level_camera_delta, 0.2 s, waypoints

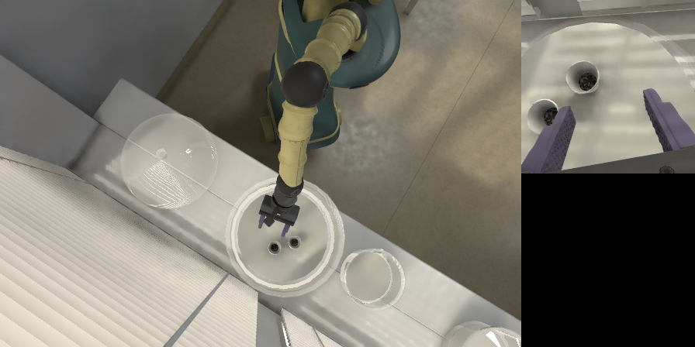R 38 1209 21, -20 82 -54, -94 0 34, 66. Camera 1408, 0 99 16, 100 0 0

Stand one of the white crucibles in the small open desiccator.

R501500491500503500500
